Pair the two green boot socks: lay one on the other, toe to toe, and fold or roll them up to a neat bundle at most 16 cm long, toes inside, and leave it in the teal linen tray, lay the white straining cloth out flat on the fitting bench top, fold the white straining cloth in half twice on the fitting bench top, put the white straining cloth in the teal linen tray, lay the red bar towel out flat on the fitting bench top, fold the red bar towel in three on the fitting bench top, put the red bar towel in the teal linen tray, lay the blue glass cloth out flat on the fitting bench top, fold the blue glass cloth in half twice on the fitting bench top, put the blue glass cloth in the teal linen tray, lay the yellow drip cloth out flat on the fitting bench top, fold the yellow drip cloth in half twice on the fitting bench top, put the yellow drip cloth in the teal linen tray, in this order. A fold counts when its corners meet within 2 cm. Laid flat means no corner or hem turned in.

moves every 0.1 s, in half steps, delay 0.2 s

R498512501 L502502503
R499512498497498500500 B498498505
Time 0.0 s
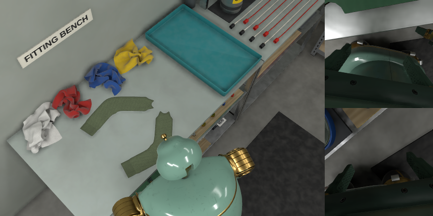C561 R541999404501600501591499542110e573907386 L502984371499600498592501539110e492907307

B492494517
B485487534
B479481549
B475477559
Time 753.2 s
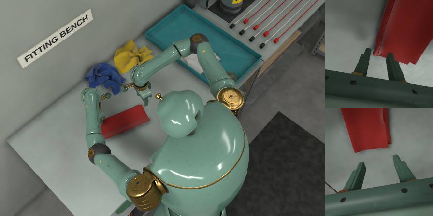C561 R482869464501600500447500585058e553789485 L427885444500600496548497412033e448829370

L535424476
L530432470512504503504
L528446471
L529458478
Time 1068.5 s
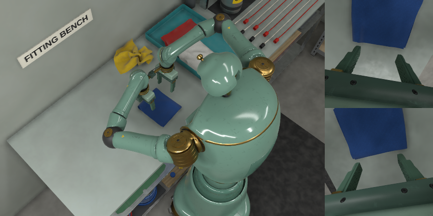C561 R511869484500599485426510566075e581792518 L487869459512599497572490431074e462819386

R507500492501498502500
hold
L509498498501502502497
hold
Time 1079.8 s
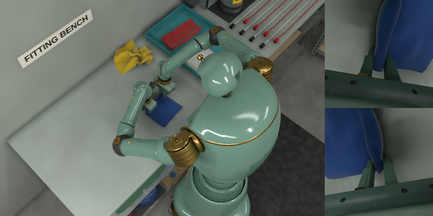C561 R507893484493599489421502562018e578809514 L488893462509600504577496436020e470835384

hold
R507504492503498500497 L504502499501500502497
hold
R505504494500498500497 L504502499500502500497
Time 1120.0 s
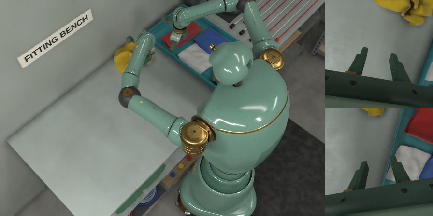C561 R520846533485599505532500595046e607776533 L480846502488599510576502564046e480794418

R507506480 L536496495 B500500500
R506514478e453550498 L534506495e525532534
R506530481e455572504 L532522496e519550536
R505546486499496498500e455586506 L528536497502510499500e515564536
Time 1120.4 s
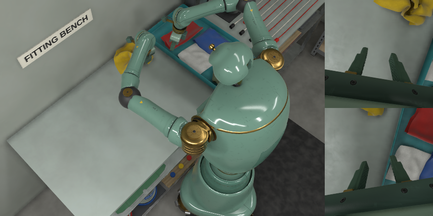C561 R520847533485599505531500595046e607776533 L480846502488599511577502564046e480794418

R502554489e453590508 L523546498502508499500e512568536
R503554488e453588508 L525548496503506500500e511568534
R505546486502498499500e455578506 L524540495e511564534
R503536488e455568504 L522530496501508502500e511558534
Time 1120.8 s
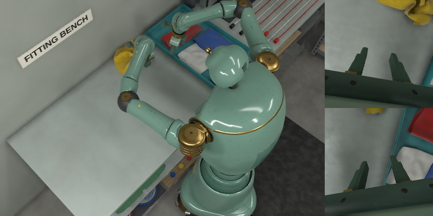C561 R520857533486599504531501595046e607788536 L480857502489599510576502564046e477803419

R503536488500498500500e456566505 L522530496e509556536
R503538490e458570507 L522534496502506499500e506558535
R502542493e458572507 L518538497502504499500e504560532
R502540496500500500500e458568507 L515534496e504556532
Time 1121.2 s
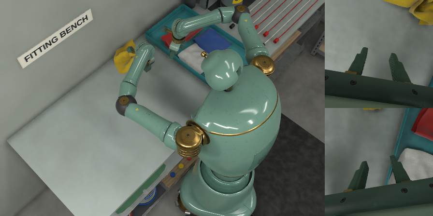C561 R520866533486599504532500595046e606799539 L480866502488599510577503564046e474812420

R504536495e458566507 L514532495501504502500e504556532
R502536493e459568508 L514532495e503554530
R502536493e459568508 L512534496500502500500e500552530
R502528496e462562509 L509524498e498546531
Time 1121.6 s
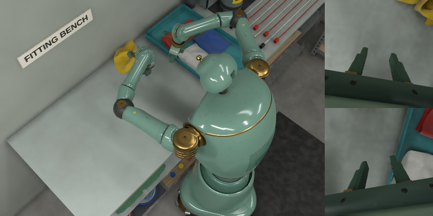C561 R520874533485599504532501595046e606810542 L479874502488599510576502565046e471821421

R502512496503500500500 L509510496503502500500
Re464530499 L509496496
hold
hold
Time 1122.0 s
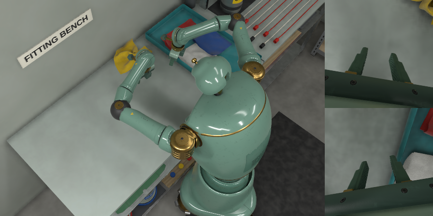C561 R520879534485599505532500595046e605818545 L479879503488599511576502565046e467826422

hold
R502500496
R499498496500500500503 L503498498501502502503
R492498499500502500500 L497498502
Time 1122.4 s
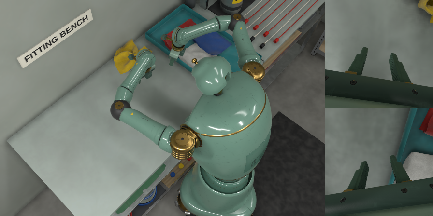C561 R520879533485599505532500595046e605819545 L480878502488599511576502564046e467825422

R481500502501506502492 L490498510504504502492
R475498504501508502500 L484498515506508505500
R471500504501510502492 L478498517508510507492
R468502507502512503500 L474498519509510506492
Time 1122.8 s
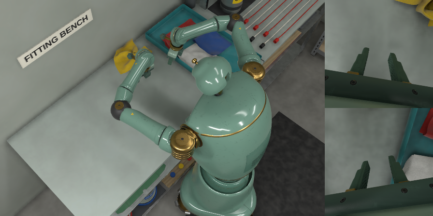C561 R517879534485599506534500594040e603819545 L478878504487598513578502563041e467826422

R466504508502512503494 L476498521509510506493
R466502505501510504500 L480500523510510507500
R470504503501510504494 L484500525510510507494
R468506501502510503500 L484498525510512507500
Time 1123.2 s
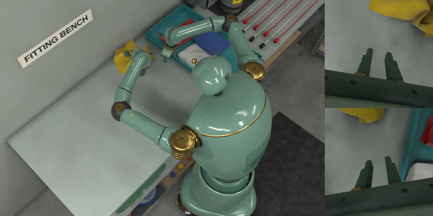C561 R510879537484598508542499591026e597819543 L471879509484597519581502558027e467828423

R467506502502510503494 L485498524512514506494
R467504500502510503500 L488500524512514506500
R469506498502508503500 L491500524510512507500
R470508497502506503500 L495502524509512506500
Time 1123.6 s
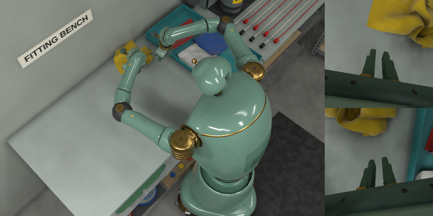C561 R502881538483598510549500587014e591820542 L464879515481594527585502553015e468831423

R473510498502504503495 L500504523508512504495
R474512495502504503500 L505504526510514503500
R475514494502504503500 L512504529510516503500
R477514490501502502500 L516508528511516504500
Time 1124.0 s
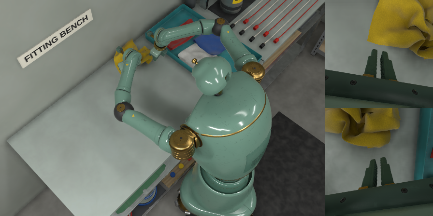C561 R495883541482597513555499584009e585821539 L457882521479592532587503549009e469834425

R478514484501500502500 L522508529511516504500
R480514480501500502500 L529504528510516503500
R483512478501498502503 L538498527510516503503
R489508476501496502503 L546494521510516503503
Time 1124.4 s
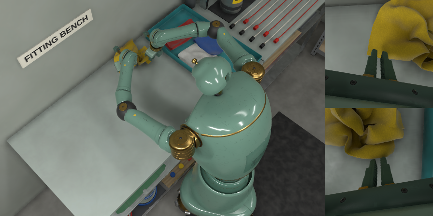C561 R490886543481597515559499580009e579823537 L452886527478591536589503546009e472837428

R494504472501494502495 L552488516508516501495
hold
R502498469500490500497 L560478510507514500500
L563476510
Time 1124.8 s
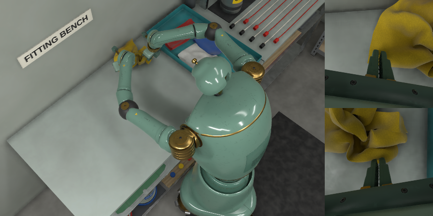C561 R487888544481597516562499578004e576824535 L449889529478590538589503545004e474838430

R502498466500490500507
hold
hold
hold
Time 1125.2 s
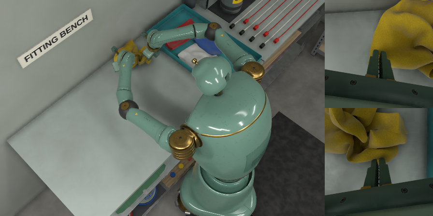C561 R487888544481597516562499579004e576824535 L449889529477590538589503546004e474838430

hold
L566474511
hold
L566474511
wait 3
R502500466 L564478509
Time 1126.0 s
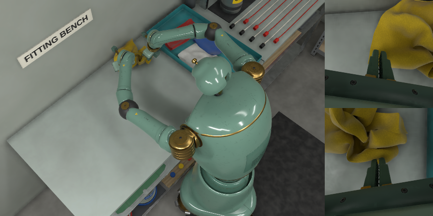C561 R487888544481597516562499579004e576824535 L449888529477590538589503546004e474838430

R501504464 L565478506
R500506463 L565482506
R498508464498492501500 L563484507e534502535
R498508464 L563484507
R498508464 L562484506509514498500
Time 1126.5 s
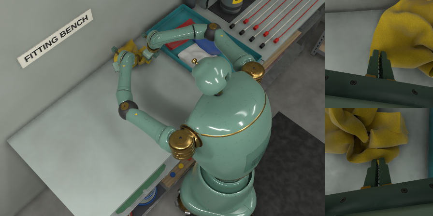C561 R486889544481597516562499579004e576825535 L449889529477590538589503546004e473838429

R500508463 L565490506
R500510463 L563490507
R501510464 L564490509
R502508463 L563490507
